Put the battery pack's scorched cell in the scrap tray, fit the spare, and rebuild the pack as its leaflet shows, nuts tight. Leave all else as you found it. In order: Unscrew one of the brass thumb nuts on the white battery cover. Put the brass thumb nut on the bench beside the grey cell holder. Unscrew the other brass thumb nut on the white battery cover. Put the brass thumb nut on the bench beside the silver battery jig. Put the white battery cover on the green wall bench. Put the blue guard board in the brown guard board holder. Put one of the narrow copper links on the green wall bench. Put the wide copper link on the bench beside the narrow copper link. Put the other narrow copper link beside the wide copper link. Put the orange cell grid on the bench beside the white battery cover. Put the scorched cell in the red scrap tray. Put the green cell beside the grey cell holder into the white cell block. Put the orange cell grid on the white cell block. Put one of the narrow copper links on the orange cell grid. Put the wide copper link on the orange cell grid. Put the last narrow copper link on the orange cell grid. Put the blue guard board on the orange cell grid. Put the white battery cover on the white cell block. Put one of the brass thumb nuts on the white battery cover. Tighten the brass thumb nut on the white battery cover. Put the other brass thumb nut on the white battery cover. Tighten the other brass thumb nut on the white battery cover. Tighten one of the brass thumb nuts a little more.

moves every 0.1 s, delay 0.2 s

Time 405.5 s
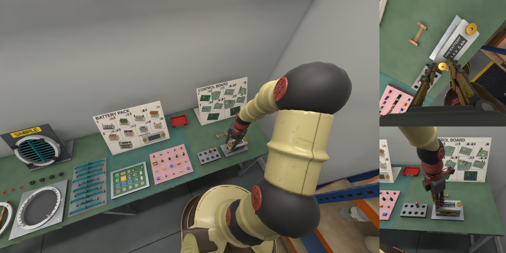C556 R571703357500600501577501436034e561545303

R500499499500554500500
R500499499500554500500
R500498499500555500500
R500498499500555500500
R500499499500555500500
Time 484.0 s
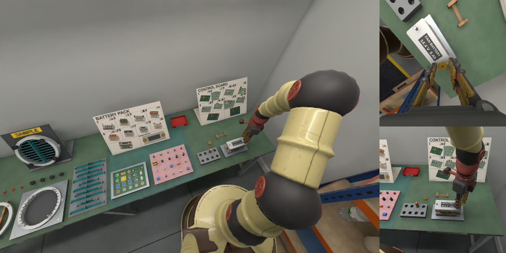C556 R600703367499600499541501591034e574552307

R499499499500554500500
R499498500500554500500
R499498499500549500500
R500498498500539500500
R500498498500526500500
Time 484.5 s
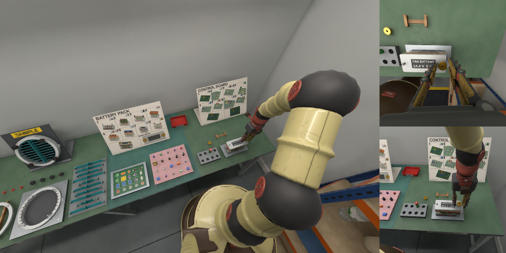C556 R599703366499600500598501520034e574551307

R499499499500513500500
R499499500500505499500
hold
hold
hold
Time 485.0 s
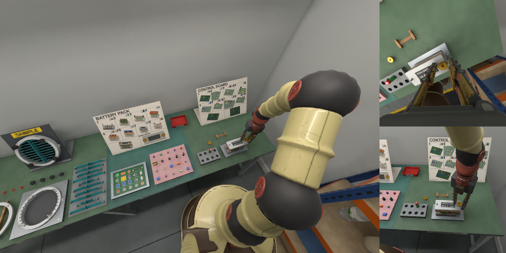C556 R599703366499600500599501487034e574552307

R499498499500500500481
hold
R500498499
hold
hold
hold
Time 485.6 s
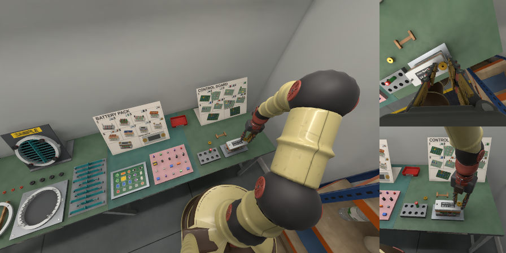C556 R599703366499600500599501487025e574552307

hold
hold
hold
hold
hold
